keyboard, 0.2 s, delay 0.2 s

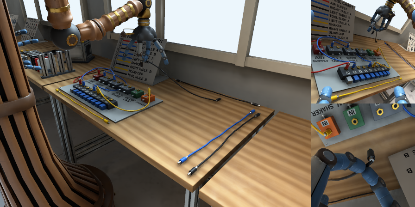R -60 310 1156, 0 100 0, 34 0 94, 0, tips 0 -9 166, 121 0 175, 0 10 166, -121 0 174. L -664 261 1173, 98 -1 19, 5 -95 -32, 195, tips 0 110 179, 110 0 179, 0 -109 179, -109 0 179. Camera 505, 0 44 90, 100 0 0

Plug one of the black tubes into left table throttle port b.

R> a1 w1
